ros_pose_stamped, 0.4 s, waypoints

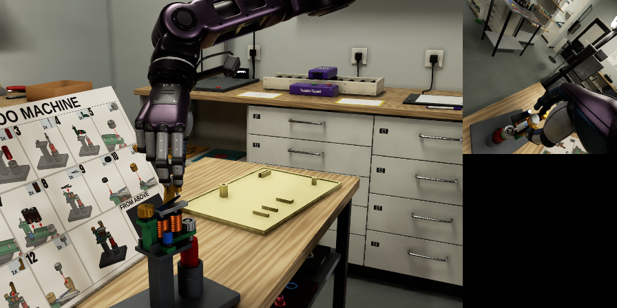R 597 34 198, 0 0 -100, 15 99 0, 31, tips 12 18 104, 20 61 105, 5 61 105, -8 34 55, -18 33 50. Base. Camera 551 677 402, -4 -96 -27, -100 4 0
pose: {position: {x: 0.5965, y: 0.0338, z: 0.1975}, orientation: {x: 0.075, y: 0.997, z: -0.001, w: 0.000}}
gripper: {position: 0.0306}
thumb: {thumb_x: 0.0125, thumb_y: 0.0177, thumb_z: 0.1041}
index: {index_x: 0.0201, index_y: 0.0606, index_z: 0.1048}
middle: {middle_x: 0.0049, middle_y: 0.0613, middle_z: 0.1049}
ring: {ring_x: -0.0082, ring_y: 0.0336, ring_z: 0.0548}
little: {little_x: -0.0179, little_y: 0.0328, little_z: 0.0499}
base: {forward: 0.0000, left: 0.0000, turn_left: 0.000}

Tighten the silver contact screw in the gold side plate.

pose: {position: {x: 0.5951, y: 0.0355, z: 0.1958}, orientation: {x: 0.019, y: 1.000, z: -0.001, w: -0.001}}
gripper: {position: 0.0152}
thumb: {thumb_x: 0.0125, thumb_y: 0.0266, thumb_z: 0.1043}
index: {index_x: 0.0202, index_y: 0.0513, index_z: 0.1050}
middle: {middle_x: 0.0057, middle_y: 0.0501, middle_z: 0.1052}
ring: {ring_x: -0.0083, ring_y: 0.0340, ring_z: 0.0552}
little: {little_x: -0.0178, little_y: 0.0328, little_z: 0.0500}
base: {forward: 0.0002, left: -0.0001, turn_left: 0.000}
